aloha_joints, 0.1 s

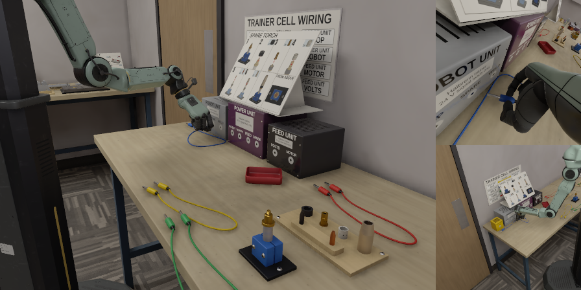R joints 26 15 74 -33 -81 104, 522 -338 37, 26 -5 -96, -53 -84 -10, 2, tips 22 40 128, 26 67 130, 8 54 76, -14 52 68. Torso joints 831. Base. Camera -764 -786 430, 91 27 -32, 28 -96 -1
[0.461, 0.259, 1.290, -0.573, -1.407, 1.822, 0.02, 0.022, 0.040, 0.128, 0.026, 0.067, 0.130, 0.008, 0.054, 0.076, -0.014, 0.052, 0.068, 0.831, 0.000, 0.000, 0.000]

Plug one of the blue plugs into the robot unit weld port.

[0.463, 0.310, 1.209, -0.617, -1.480, 1.950, 0.00, 0.025, 0.055, 0.121, 0.028, 0.053, 0.122, 0.008, 0.054, 0.076, -0.014, 0.052, 0.068, 0.831, 0.000, 0.000, 0.000]
